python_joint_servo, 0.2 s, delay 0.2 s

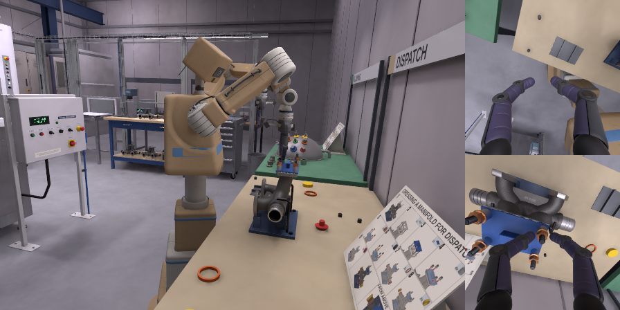R joints 131 14 -111 105 -70 36 98, 357 -143 279, 0 0 -100, 16 99 0, 24, tips 0 -21 146, 0 20 147. L joints 151 29 -137 98 -75 48 -127, 375 320 352, 0 0 -100, 0 -100 0, 26, tips 0 22 146, 0 -21 147. Torso joints 567. Base. Camera -31 -1230 523, 16 96 -22, 99 -15 4
right.servo_j([2.294, 0.253, -1.940, 1.828, -1.224, 0.623, 1.718])
right.gripper.move(0.024)
right.move_thumb(0.000, -0.021, 0.146)
right.move_index(0.000, 0.020, 0.147)
left.servo_j([2.640, 0.513, -2.390, 1.712, -1.314, 0.835, -2.215])
left.gripper.move(0.026)
left.move_thumb(0.000, 0.022, 0.146)
left.move_index(0.000, -0.021, 0.147)
torso.move(0.567)
base.move(0.000, 0.000, 0.000)

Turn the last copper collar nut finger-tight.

right.servo_j([2.357, 0.226, -2.034, 1.842, -1.115, 0.659, 0.924])
left.servo_j([2.639, 0.514, -2.389, 1.714, -1.313, 0.834, -2.213])
